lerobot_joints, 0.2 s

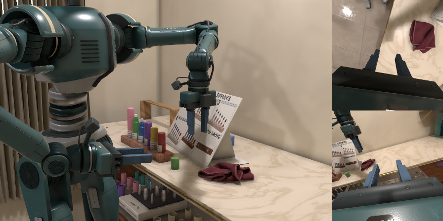R joints 66 76 -123 120 -113 -39 -15, 372 -185 209, 64 77 -8, 77 -64 1, 45. L joints 95 34 -108 112 88 -73 51, 400 107 211, 1 -2 -100, 44 90 -1, 42. Torso joints 509. Base. Camera 815 -944 497, -44 88 -20, 89 45 0
{"right_j1.pos": 65.6, "right_j2.pos": 76.5, "right_j3.pos": -122.6, "right_j4.pos": 120.0, "right_j5.pos": -112.9, "right_j6.pos": -38.7, "right_j7.pos": -14.7, "right_grip.pos": 41, "left_j1.pos": 94.8, "left_j2.pos": 34.3, "left_j3.pos": -107.9, "left_j4.pos": 112.1, "left_j5.pos": 87.7, "left_j6.pos": -73.4, "left_j7.pos": 51.4, "left_grip.pos": 38, "t1.pos": 509.2, "forward.pos": 0.0, "left.pos": 0.0, "turn_left.pos": 0.0}

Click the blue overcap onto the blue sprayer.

{"right_j1.pos": 65.6, "right_j2.pos": 76.5, "right_j3.pos": -122.6, "right_j4.pos": 120.2, "right_j5.pos": -112.7, "right_j6.pos": -38.6, "right_j7.pos": -15.0, "right_grip.pos": 41, "left_j1.pos": 96.0, "left_j2.pos": 38.0, "left_j3.pos": -107.6, "left_j4.pos": 114.4, "left_j5.pos": 88.4, "left_j6.pos": -74.3, "left_j7.pos": 49.8, "left_grip.pos": 47, "t1.pos": 509.2, "forward.pos": 0.2, "left.pos": -0.2, "turn_left.pos": 0.0}
